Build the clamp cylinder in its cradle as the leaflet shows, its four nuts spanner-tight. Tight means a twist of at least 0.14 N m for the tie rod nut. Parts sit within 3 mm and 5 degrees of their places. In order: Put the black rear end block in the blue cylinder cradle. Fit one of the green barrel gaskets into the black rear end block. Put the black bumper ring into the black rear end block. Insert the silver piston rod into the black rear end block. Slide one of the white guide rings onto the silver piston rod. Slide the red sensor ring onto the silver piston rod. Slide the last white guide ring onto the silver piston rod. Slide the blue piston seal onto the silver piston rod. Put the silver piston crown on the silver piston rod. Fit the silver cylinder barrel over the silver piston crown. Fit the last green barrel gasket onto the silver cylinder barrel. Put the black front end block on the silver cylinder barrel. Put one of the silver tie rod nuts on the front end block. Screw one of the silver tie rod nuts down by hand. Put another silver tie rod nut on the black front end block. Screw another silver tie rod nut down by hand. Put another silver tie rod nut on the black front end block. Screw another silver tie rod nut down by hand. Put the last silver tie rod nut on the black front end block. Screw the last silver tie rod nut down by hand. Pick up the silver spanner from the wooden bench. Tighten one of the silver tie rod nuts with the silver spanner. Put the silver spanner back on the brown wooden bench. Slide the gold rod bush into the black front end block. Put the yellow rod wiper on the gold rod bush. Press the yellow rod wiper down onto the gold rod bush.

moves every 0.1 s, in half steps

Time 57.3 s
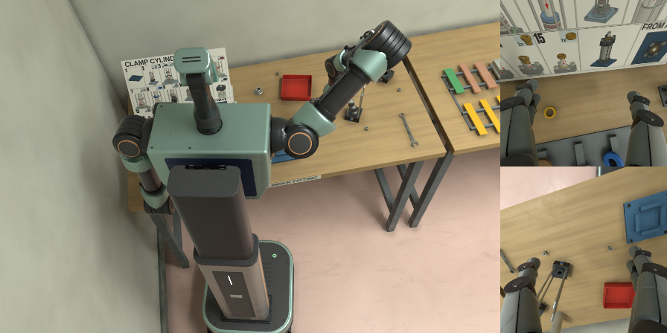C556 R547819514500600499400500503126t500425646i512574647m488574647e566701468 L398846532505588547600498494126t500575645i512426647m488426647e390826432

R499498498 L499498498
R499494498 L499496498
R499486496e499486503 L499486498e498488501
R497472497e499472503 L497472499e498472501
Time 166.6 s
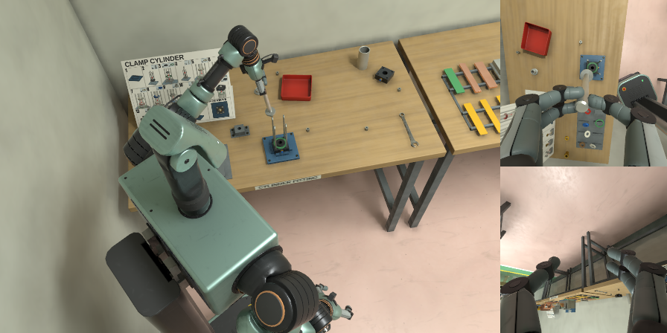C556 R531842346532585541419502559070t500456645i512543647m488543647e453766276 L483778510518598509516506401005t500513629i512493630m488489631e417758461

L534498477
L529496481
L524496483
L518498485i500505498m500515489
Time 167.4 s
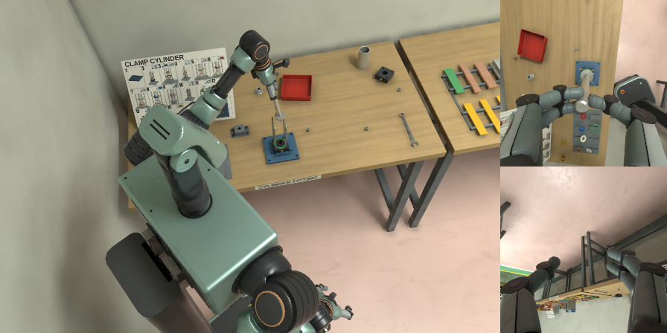C556 R531842346532585541419502559070t500456645i512543647m488543647e453766276 L491778505518598509516506402005t500513629i512493630m488489631e427762457

hold
hold
hold
L497500499
L497504499
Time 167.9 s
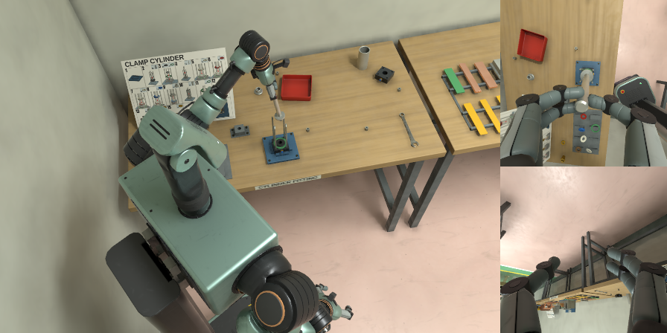C556 R531842346532585541419502559070t500456645i512543647m488543647e453766276 L491779505518598509516506402005t500513629i512493630m488489631e426762457

L495508498
L495512498
L496516499
L497520499
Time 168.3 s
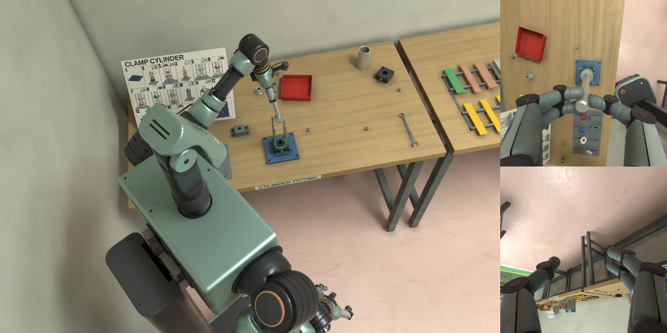C556 R531842346532585541419502559070t500456645i512543647m488543647e453766276 L490783506518598509516506402005t500513629i512493630m488489631e425763456

L499524498501500502500
L503528497499500504500
L505530496499500504500
L508530497499500504500m500515488
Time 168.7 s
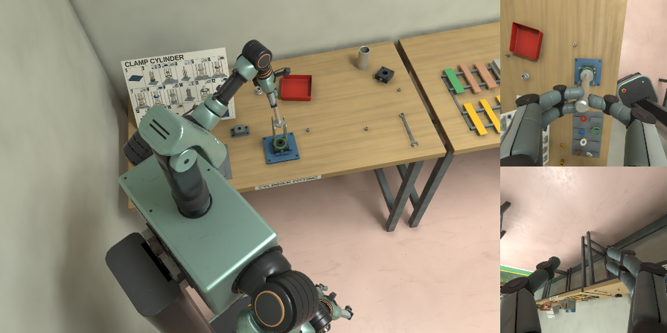C556 R531842346532585541419502559070t500456645i512543647m488543647e453766276 L491789506516598509516506401005t500513629i512493630m488489631e426765454

L508528497500500506500
L509526497500500506500
L508526499500500506500
L506526500500500506500
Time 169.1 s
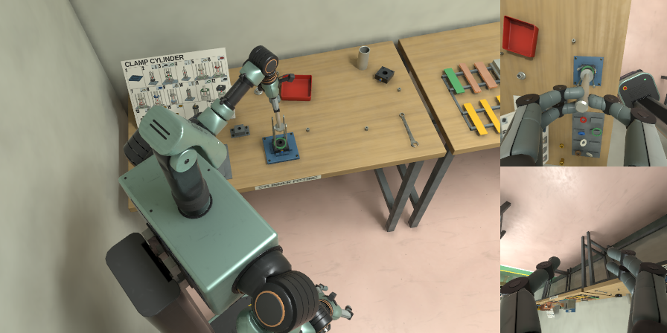C556 R531842346532585541419502559070t500456645i512543647m488543647e453766276 L493796506511599508516506401005t500513629i512493630m488489631e431766451

L506526500501500508500
L508528499501500508500
L508528499500500506500
L508526499500500506500
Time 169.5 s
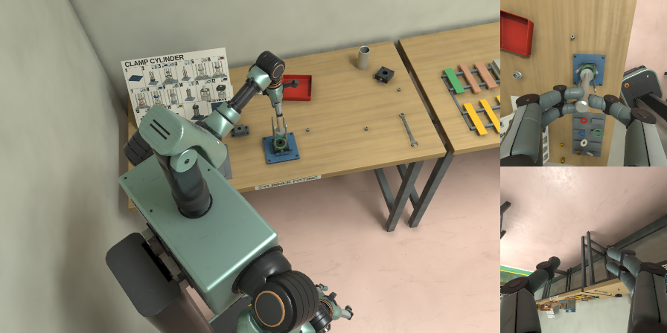C556 R531842346532585541419502559070t500456645i512543647m488543647e453766276 L494803507505600508515507401005t500513630i512493630m488489631e436767449

L504524499
L502522495499500503500
L499518496
L499514496
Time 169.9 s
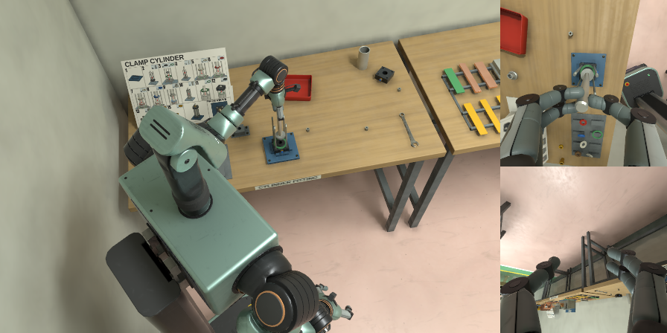C556 R531842346532585541419502559070t500456645i512543647m488543647e453766276 L495808507503600507515506401005t500513630i512493630m488489630e438768448

L499510496
L501506496
hold
hold
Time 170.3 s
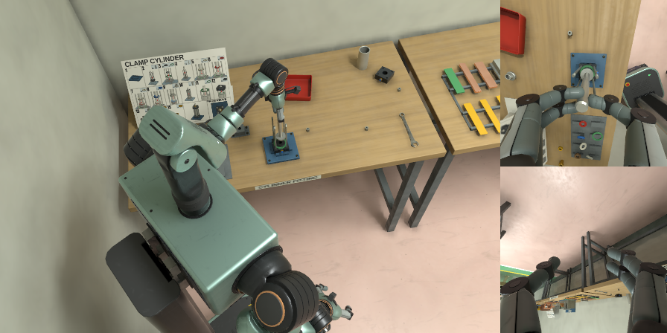C556 R531842346532585541419502559070t500456645i512543647m488543647e453766276 L495810507503600507515507401005t500513630i512493630m488489630e438768447

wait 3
L499496496
hold
L499498496
L499500496
L499502496501500502500
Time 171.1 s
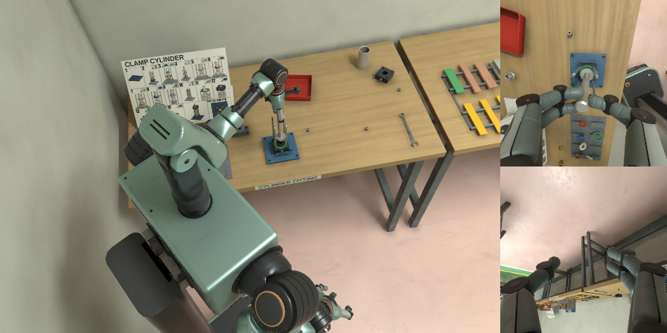C556 R531842346532585541419502559070t500456645i512543647m488543647e453766276 L495811506503600507515507401005t500513630i512493630m488489631e437768447

L499502496
L499500496
L499500496
L499500496
